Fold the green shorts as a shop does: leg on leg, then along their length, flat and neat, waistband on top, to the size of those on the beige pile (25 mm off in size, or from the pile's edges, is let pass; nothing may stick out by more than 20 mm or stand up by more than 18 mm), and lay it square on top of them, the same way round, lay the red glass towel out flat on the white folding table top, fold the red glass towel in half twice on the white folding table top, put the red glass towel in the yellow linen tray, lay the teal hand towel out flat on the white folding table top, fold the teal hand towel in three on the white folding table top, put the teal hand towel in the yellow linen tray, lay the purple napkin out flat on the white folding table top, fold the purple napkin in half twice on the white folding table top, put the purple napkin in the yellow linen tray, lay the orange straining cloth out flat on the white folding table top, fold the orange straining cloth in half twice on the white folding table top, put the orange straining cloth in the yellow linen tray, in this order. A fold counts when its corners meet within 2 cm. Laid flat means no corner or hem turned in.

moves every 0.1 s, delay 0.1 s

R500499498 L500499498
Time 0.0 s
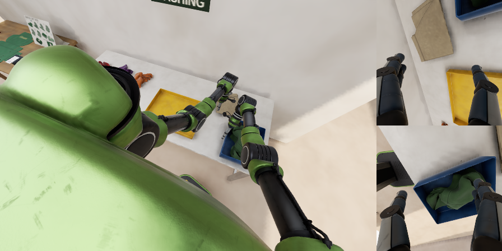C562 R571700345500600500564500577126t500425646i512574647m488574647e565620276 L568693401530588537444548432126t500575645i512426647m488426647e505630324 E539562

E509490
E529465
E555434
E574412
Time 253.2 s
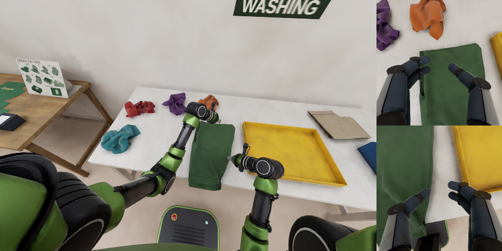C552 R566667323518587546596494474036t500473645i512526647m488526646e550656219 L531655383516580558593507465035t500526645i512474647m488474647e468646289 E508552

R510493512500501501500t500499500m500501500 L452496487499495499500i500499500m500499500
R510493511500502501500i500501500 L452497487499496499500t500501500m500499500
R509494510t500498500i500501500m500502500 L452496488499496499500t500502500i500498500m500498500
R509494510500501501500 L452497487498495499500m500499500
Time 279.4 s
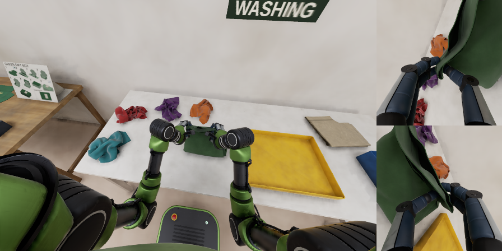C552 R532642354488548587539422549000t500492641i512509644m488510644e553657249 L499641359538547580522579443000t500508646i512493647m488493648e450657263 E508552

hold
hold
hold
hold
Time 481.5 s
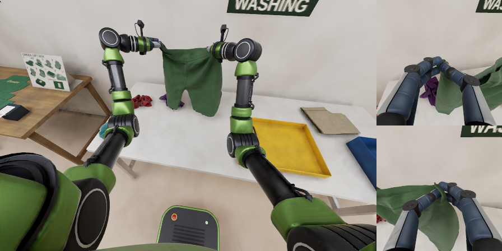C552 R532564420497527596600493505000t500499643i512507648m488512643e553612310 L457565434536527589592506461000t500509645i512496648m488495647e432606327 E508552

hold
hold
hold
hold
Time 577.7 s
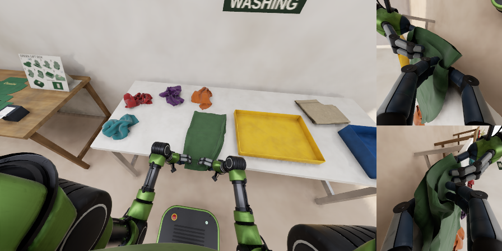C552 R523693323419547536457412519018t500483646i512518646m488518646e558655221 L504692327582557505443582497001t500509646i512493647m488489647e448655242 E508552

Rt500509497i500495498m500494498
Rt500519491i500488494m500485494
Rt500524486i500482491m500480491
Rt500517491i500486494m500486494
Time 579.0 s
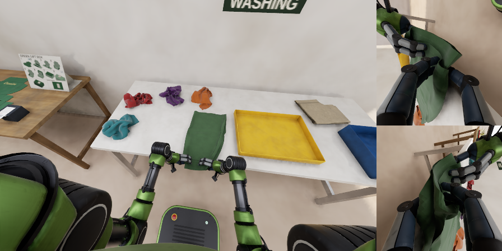C552 R523693323419547536457412519004t500490644i512511646m488512646e558655220 L504692327582557505443582497001t500509646i512493647m488489647e448655242 E508552

Rt500494502i500504501m500503501
Rt500496501
Rt500499500
Rt500501499
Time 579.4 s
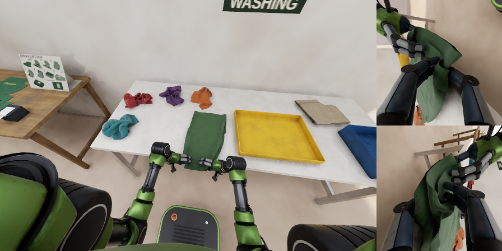C552 R523693323419547536457412519016t500482645i512516646m488516647e558655220 L504692327582557505443582497001t500509646i512493647m488489647e448655242 E508552

hold
Rt500502500
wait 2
R501499499
R503499499
R505499499
R507500498
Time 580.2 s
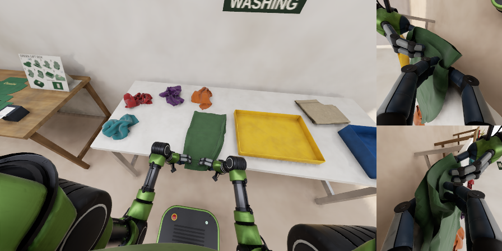C552 R524693323419547536457412519015t500483646i512516646m488516647e558655220 L504692327582557505443582497001t500509646i512493647m488489647e448655242 E508552

R508500498
R509500498
R508499498
R508499499
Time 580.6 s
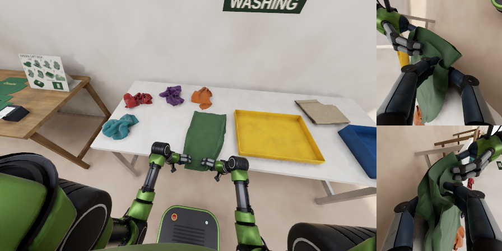C552 R527693323419547536457412519015t500483646i512516646m488516647e558655220 L504692327582557505443582497001t500509646i512493647m488489647e448655242 E508552

R508500499
R508500499
R508500498
R508499498
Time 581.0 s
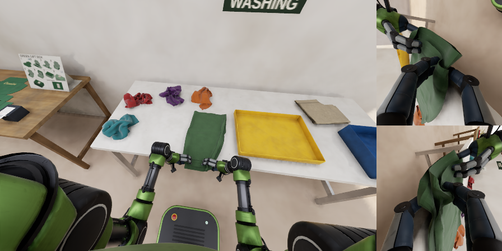C552 R530693323419547536457412519015t500483646i512516647m488516647e557655220 L504692327582557505443582497001t500509646i512493647m488489647e448655242 E508552

R507499498
R506500499
hold
Ri500499500
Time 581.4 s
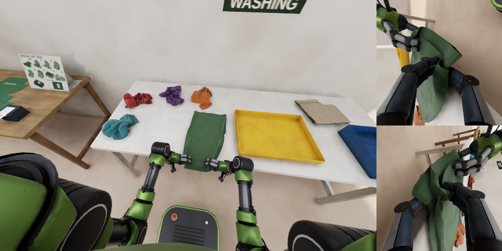C552 R532693322419547536457412519016t500483646i512516647m488516647e557655220 L504692327582557505443582497001t500509646i512493647m488489647e448655242 E508552

R500499499t500500499
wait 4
R501500498
R503500498
R506499497
R508499496t500500501
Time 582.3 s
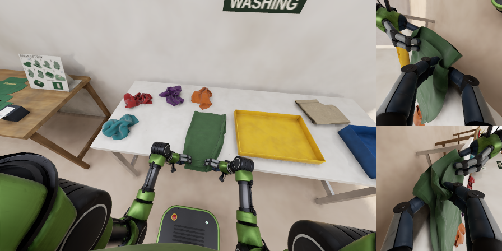C552 R533693322419547536457412519015t500483645i512516647m488516647e557655220 L504692327582557505443582497001t500509646i512493647m488489647e448655242 E508552

R509499496
R509499496
R508499496
R508500495t500501500
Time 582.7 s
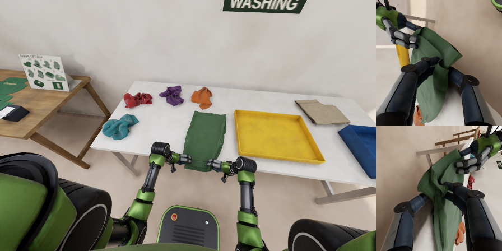C552 R536693321419547536457412519016t500483646i512516647m488516647e556655220 L504692327582557505443582497001t500509646i512493647m488489647e448655242 E508552

R507500496
R506500497
hold
R502499499t500501499
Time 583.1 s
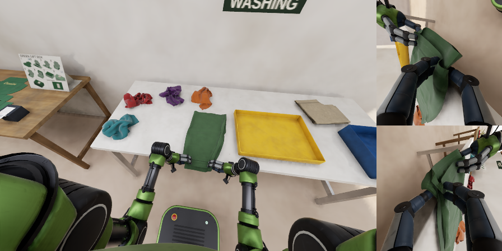C552 R538693320419547536457412519016t500483646i512516647m488516647e556654219 L504692327582557505443582497001t500509646i512493647m488489647e448655242 E508552

hold
hold
R499498499t500498500i500502500m500501500
R498497500t500495500i500504500m500503500
R496495501t500493500i500506500m500505500
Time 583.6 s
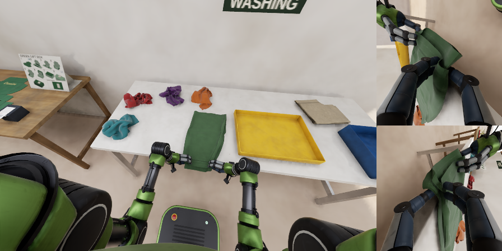C552 R539693320419547536457412519016t500483645i512516647m488516647e555654219 L504692327582557505443582497001t500509646i512493647m488489647e448655242 E508552

R495495502
R493496503t500498500i500502500
R492498503
R491499503
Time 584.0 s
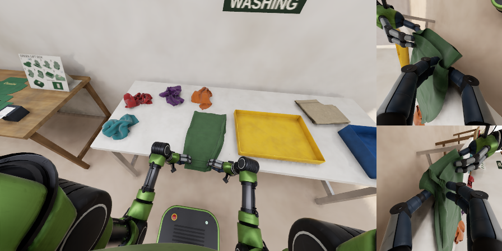C552 R537691321419547536457412519027t500477645i512521647m488521647e556655220 L504692327582557505443582497001t500509646i512493647m488489647e448655242 E508552

R492500503t500504500i500495500m500495500
R493500502t500505500i500494500m500494500
R495500501t500505500
R497501500t500505500i500494500m500494500
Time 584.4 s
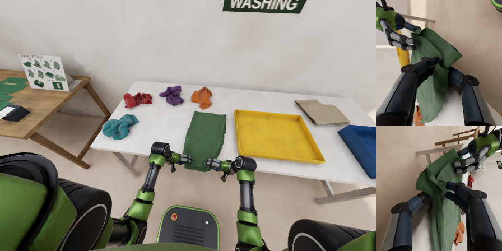C552 R534691322419547536457412520021t500480646i512518647m488518647e556655221 L504692327582557505443582497001t500509646i512493647m488489647e448655242 E508552

Rt500505500i500494500m500494500
Rt500505500i500494500m500494500
Rt500505500i500494500m500494500
Rt500505500i500494500m500493500
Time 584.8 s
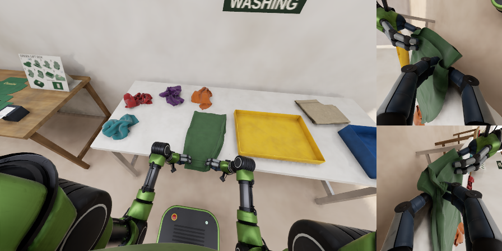C552 R534692322419547536457412519010t500485646i512512647m488512647e557655221 L504692327582557505443582497001t500509646i512493647m488489647e448655242 E508552

Rt500506500i500494500m500493500
Rt500506500i500493500m500493499
Rt500505499i500493499m500492498
Ri500496498m500494498
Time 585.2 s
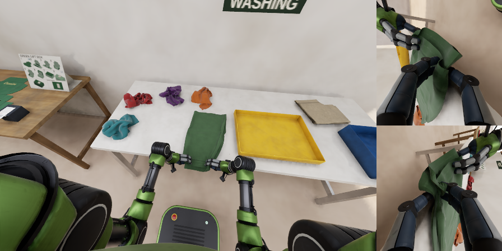C552 R534692322419547536457412519003t500488647i512508649m488508649e557655221 L504692327582557505443582497001t500509646i512493647m488489647e448655242 E508552

Rt500517492i500486493m500485493
Rt500528484i500478488m500476487
Rt500535477i500472483m500470482
Rt500534478i500472484m500470483
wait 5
R499497497498501501500 L499497497498498498500
R499493495496503502500 L499492495496495496500
R499486492493505503500 L498486492493492492500
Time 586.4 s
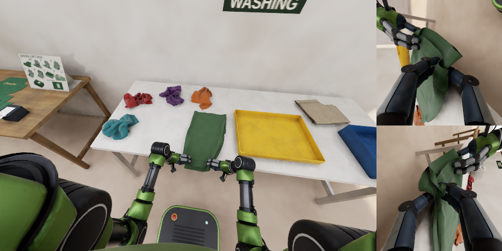C552 R533691322419547536458412521000t500489646i512506647m488507648e557655221 L504692327583556506444583495000t500509646i512493647m488489647e448655241 E508552

R498481491491506504500 L498481490491489490500
R498479490491508507500 L498479490490487489500
R499479490490509510500 L499478490489487489500
R499479490491511513500 L498478491488487488500
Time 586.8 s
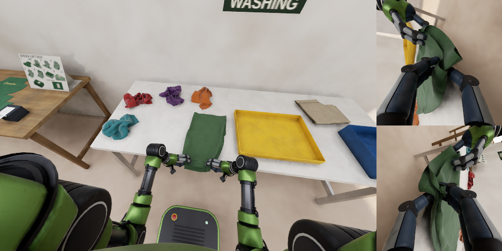C552 R533685319420546538466412533000t500490645i512506647m488506648e556654220 L504685324587548511455587479000t500508645i512493647m488490647e447655238 E508552

R499479491491512514500 L498478490487487488500t500468479
R499479491491512514500 L498479491487487488500
R499479491491512514500 L499479491487487489500
R499478491491513514500 L498479492488487489500
